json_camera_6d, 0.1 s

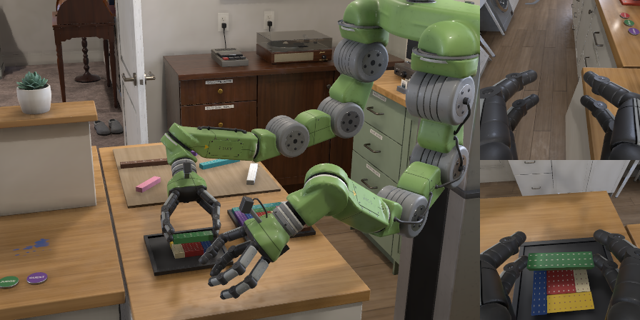R -107 160 1438, 17 82 -54, -98 7 -20, 86, tips 18 -51 147, 18 51 147, -18 52 146, -18 -52 146. L -43 208 1143, -79 62 0, -27 -34 90, 58, tips 18 37 147, 18 -37 147, -18 -37 147, -18 38 147. Base. Camera 1641, 0 -93 -36
{"right": {"position": [-0.107, 0.160, 1.438], "rotation": [0.125, -0.562, -0.818, -0.977, 0.073, -0.200], "gripper": 0.086, "thumb": [0.018, -0.051, 0.147], "index": [0.018, 0.051, 0.147], "middle": [-0.018, 0.052, 0.146], "ring": [-0.018, -0.052, 0.146]}, "left": {"position": [-0.043, 0.208, 1.143], "rotation": [-0.553, -0.709, -0.436, -0.268, -0.344, 0.900], "gripper": 0.058, "thumb": [0.018, 0.037, 0.147], "index": [0.018, -0.037, 0.147], "middle": [-0.018, -0.037, 0.147], "ring": [-0.018, 0.038, 0.147]}, "base": [0.000, 0.000, 0.000]}

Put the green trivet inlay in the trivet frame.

{"right": {"position": [-0.099, 0.180, 1.428], "rotation": [0.158, -0.564, -0.811, -0.962, 0.096, -0.254], "gripper": 0.086, "thumb": [0.018, -0.051, 0.147], "index": [0.018, 0.051, 0.147], "middle": [-0.018, 0.043, 0.147], "ring": [-0.018, -0.043, 0.147]}, "left": {"position": [-0.043, 0.208, 1.143], "rotation": [-0.553, -0.710, -0.436, -0.267, -0.344, 0.900], "gripper": 0.058, "thumb": [0.018, 0.037, 0.147], "index": [0.018, -0.037, 0.147], "middle": [-0.018, -0.036, 0.146], "ring": [-0.018, 0.038, 0.147]}, "base": [0.000, 0.000, 0.000]}
